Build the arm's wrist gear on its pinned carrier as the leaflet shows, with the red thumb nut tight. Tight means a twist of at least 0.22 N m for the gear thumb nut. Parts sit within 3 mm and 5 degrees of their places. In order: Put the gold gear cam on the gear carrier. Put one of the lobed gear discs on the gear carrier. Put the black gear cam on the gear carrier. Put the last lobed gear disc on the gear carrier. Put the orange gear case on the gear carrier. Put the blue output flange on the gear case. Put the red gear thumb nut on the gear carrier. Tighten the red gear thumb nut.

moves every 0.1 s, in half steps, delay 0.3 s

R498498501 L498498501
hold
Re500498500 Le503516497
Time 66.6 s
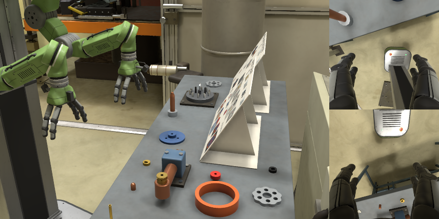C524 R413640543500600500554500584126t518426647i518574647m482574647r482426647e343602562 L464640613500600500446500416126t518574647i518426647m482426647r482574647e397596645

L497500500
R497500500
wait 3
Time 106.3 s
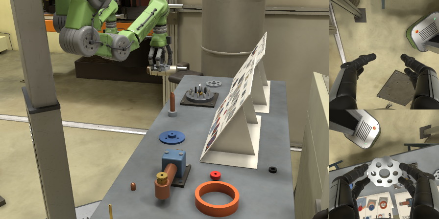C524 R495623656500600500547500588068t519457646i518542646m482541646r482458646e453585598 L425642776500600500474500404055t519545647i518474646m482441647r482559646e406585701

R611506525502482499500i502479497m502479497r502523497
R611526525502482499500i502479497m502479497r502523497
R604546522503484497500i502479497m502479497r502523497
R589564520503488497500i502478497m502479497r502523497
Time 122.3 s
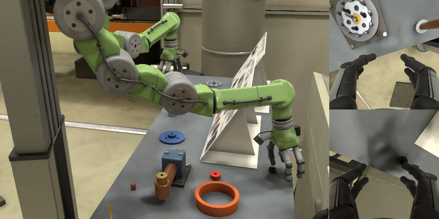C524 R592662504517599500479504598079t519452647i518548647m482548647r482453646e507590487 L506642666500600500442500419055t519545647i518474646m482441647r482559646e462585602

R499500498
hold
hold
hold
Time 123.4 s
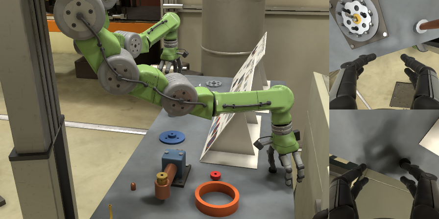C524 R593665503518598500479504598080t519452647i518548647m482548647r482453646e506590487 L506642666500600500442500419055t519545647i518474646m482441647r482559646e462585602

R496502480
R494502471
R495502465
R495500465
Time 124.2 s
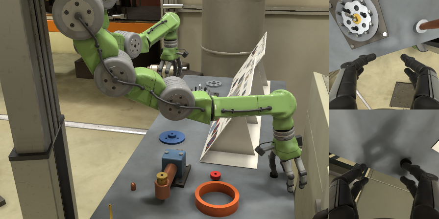C524 R592665495518598500479504598081t519452647i518549646m482548647r482453646e505592483 L506642666500600500442500419055t519545647i518474646m482441647r482559646e462585602

R496502493i500496500
hold
hold
hold
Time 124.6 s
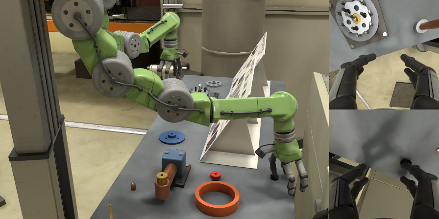C524 R591665493518598500479503598081t519453647i518549647m482548647r482453646e504593482 L506642666500600500442500419055t519545647i518474646m482441647r482559646e462585602

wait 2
R499496498500500500500t500503500m500497500r500504501
R499492498t500509500i500499500m500491500r500510500
R499484498498500501500t500511500m500488500r500512500
R497476505498496504500t500510500m500488500r500512500
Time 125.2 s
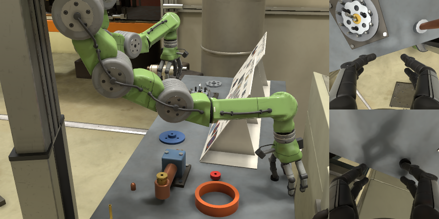C524 R591666492518598500479503598079t519453647i518548646m482548647r482453646e504593482 L506642666500600500442500419055t519545647i518474646m482441647r482559646e462585602

R494466524496482508500t500511500m500488500r500512500
R490460545496470514500i500499500r500507500
R488472554496464517500t500510498i500481499m500486497r500514497
R489488553498464517500t500502500i500497501m500498500r500502500
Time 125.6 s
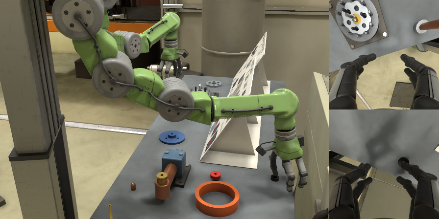C524 R591662493515599500477504597066t519465647i518547646m482535647r482466647e505591483 L506642666500600500442500419055t519545647i518474646m482441647r482559646e462585602

R493500535500474516500t500503500i500496500m500498500r500502500
R495500519500486510500i500496500
R497500505499494506500i500488499
Ri500488500
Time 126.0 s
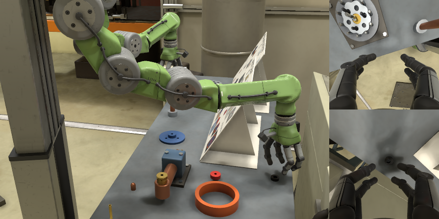C524 R589658504504600500453502588049t519474646i518538647m482525646r482475646e512583489 L506642666500600500442500419055t519545647i518474646m482441647r482559646e462585602

Rt500510497i500488497m500486496r500514496
Rt500521492i500474491m500470488r500530488
Rt500497501i500499501m500503501r500497501
hold
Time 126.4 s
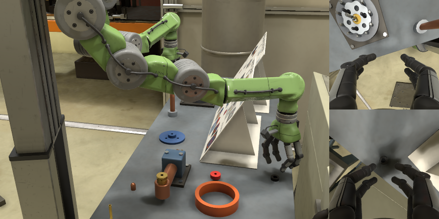C524 R589658506500600500449500586036t519476646i518528646m482525646r482476646e514581489 L506642666500600500442500419055t519545647i518474646m482441647r482559646e462585602

hold
hold
hold
hold
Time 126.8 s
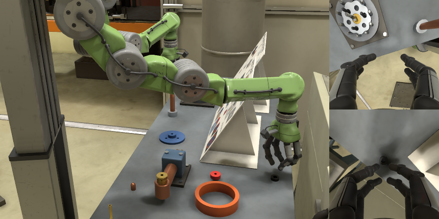C524 R589658506500600500449500586029t519477646i518522646m482521646r482479646e514581489 L506642666500600500442500419055t519545647i518474646m482441647r482559646e462585602

R496502498500494500500
R496510498500488500500
R494526499503482500500
R494538499503480500500
